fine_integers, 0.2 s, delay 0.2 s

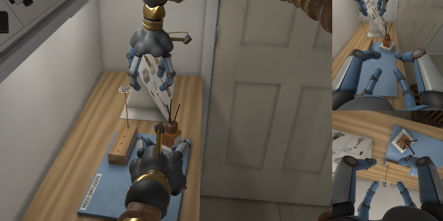R 657 -350 252, 8 -4 -100, 32 95 -1, 92, tips 0 -56 179, 56 0 179, 0 56 179, -56 0 179. L 503 -60 186, 21 -89 -41, -62 -44 65, 60, tips 0 40 179, 40 0 179, 0 -40 179, -40 0 179. Camera 269 619 787, 27 -80 -53, -94 -33 2
65702,-34979,25204,5018,30128,-413,9180,0,-5566,17875,5584,-2,17889,13,5574,17880,-5586,16,17878,50289,-5960,18575,19736,-5638,6448,6034,0,3966,17866,3956,8,17861,-34,-4028,17906,-3972,1,17913

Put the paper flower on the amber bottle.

68079,-34175,24671,6116,30157,-286,9156,0,-5574,17872,5596,-2,17883,14,5588,17873,-5507,17,17856,50313,-5931,18564,19735,-5642,6442,6021,0,3973,17865,3944,4,17864,-51,-4002,17913,-3964,0,17917
